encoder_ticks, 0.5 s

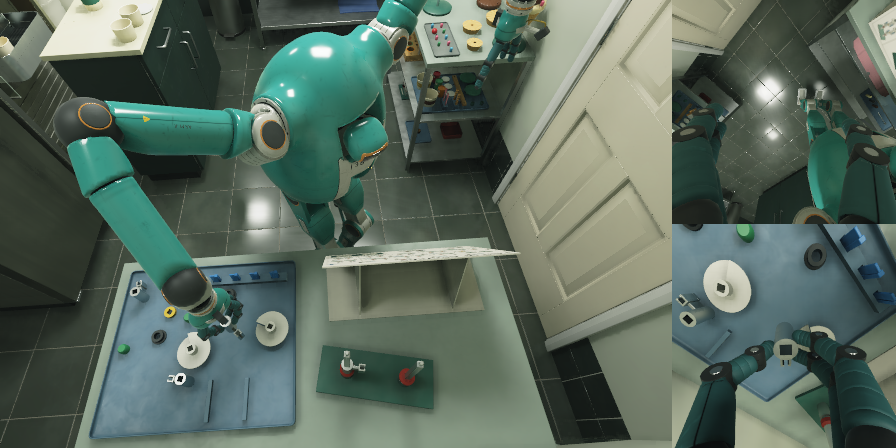R joints 48 136 -79 120 116 -51 -103, 184 -567 136, 0 0 -100, -6 100 0, 16, tips 0 -17 145, 12 17 146, -12 15 146. L joints 9 132 21 115 -44 88 -55, 300 321 360, 0 0 -100, 0 -100 0, 126, tips 0 75 145, 12 -74 147, -12 -74 147. Torso joints 484. Base. Camera 540 -544 939, -36 37 -86, 75 66 -3
2595,3593,1146,3408,3368,1471,872,16,0,-17,145,12,17,146,-12,15,146,2154,3553,2282,3359,1552,3049,1417,126,0,75,145,12,-74,147,-12,-74,147,484,0,0,2048

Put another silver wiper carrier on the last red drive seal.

2635,3571,1344,3391,3403,1275,918,1,0,3,135,12,0,140,-12,-2,139,2154,3552,2282,3358,1552,3048,1417,126,0,75,145,12,-74,147,-12,-74,147,484,0,0,2048
